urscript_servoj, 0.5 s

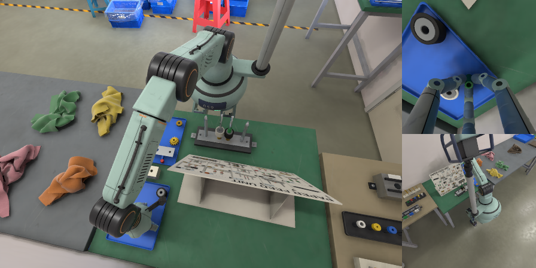R joints 12 50 53 3 65 -28, 624 -138 788, 0 0 -100, 97 26 0, 11, tips 0 -14 146, 12 7 147, -12 6 146. Torso joints 155. Base. Camera 626 71 1484, -47 -11 -88, -18 98 -3
servoj([0.2125, 0.8737, 0.9334, 0.0472, 1.1418, -0.4862])
rq_move(235)
set_thumb([0.000, -0.014, 0.146])
set_index([0.012, 0.007, 0.147])
set_middle([-0.012, 0.006, 0.146])
set_torso([0.155])
set_base([0.000, 0.000, 0.0000])

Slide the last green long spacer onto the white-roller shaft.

servoj([0.2135, 0.8534, 0.9264, 0.0469, 1.1689, -0.4859])
rq_move(255)
set_thumb([0.000, -0.009, 0.144])
set_index([0.004, 0.002, 0.142])
set_middle([-0.005, 0.003, 0.142])
set_base([0.000, 0.000, 0.0001])
